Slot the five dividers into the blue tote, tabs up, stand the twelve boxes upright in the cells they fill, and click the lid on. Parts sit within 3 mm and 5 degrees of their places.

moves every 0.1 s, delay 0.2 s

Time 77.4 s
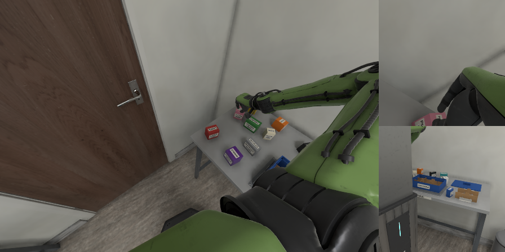C552 R572635387515596526457483589004t515533624i516561625m506543574r490540566e603540310 E475552

B561499488
B556499489
B551499491
B545500492
B539500493
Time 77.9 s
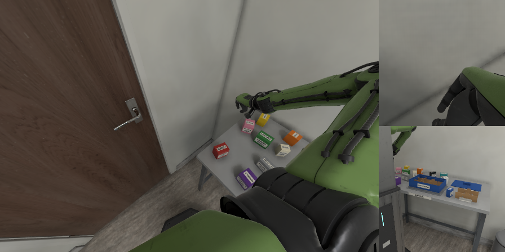C552 R572635387515596526457483589004t515533624i516561625m506543574r490540566e603540312 E475552

B534500493
B527500494
B520500496
B513500497
hold
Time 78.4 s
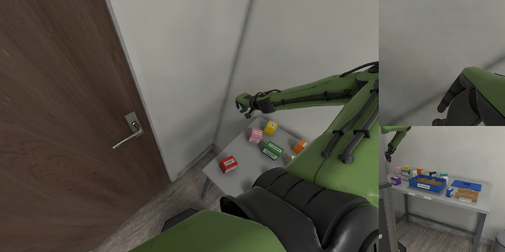C552 R572635387515596526457483589004t515533624i516561625m506543574r490540566e603540310 E475552

B501500497
B500500492
B500500484
B500500476
R501500500 B500500469
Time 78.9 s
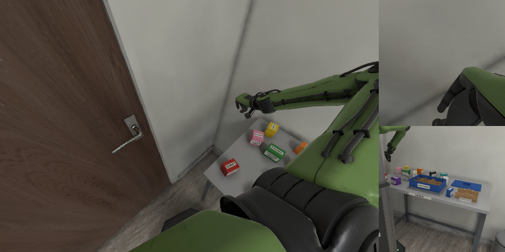C552 R572635387515595526457483589004t515533624i516561625m506543574r490540566e603540311 E475552

B500500462
B500500455
B500500449
R501500499 B500500443
B500500437
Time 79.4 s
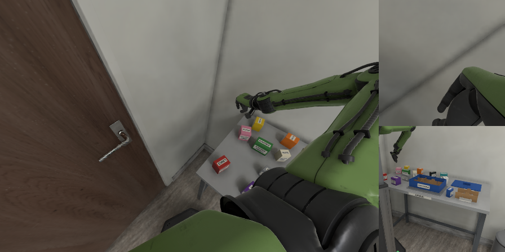C552 R572635387515595526457483589004t515533624i516561625m506543574r490540566e603540310 E475552

B500500432
B500500428
B500500424
B500500420
B500500417
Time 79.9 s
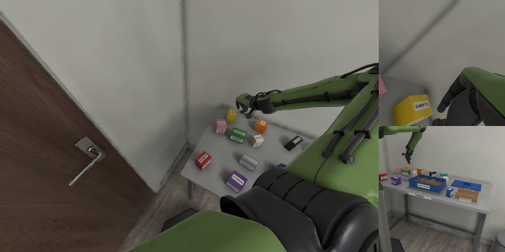C552 R572635387515595526457483589004t515533624i516561625m506543574r490540566e606540307 E475552

B500500414
B500500411
B500500410
B500500410
R501500500 B500500410
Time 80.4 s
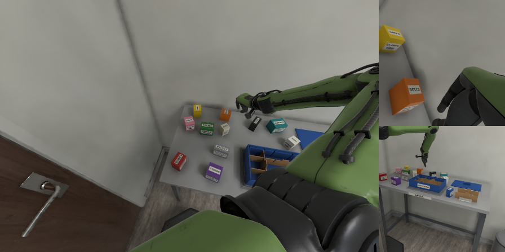C552 R572635387515595526457483589004t515533624i516561625m506543574r490540566e606540307 E475552

R500500500 B500500410
B500500411
B500500413
B500500416
B500500419
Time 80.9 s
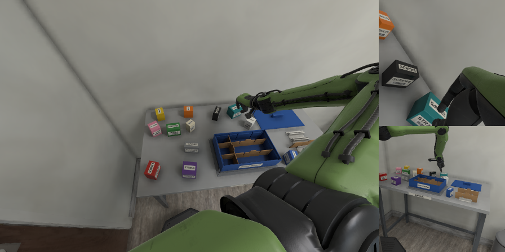C552 R572635387515596526457483589004t515533624i516561625m506543574r490540566e603540310 E475552

B500500422
B500500426
B500500431
R499499500 B500500436
B500500442
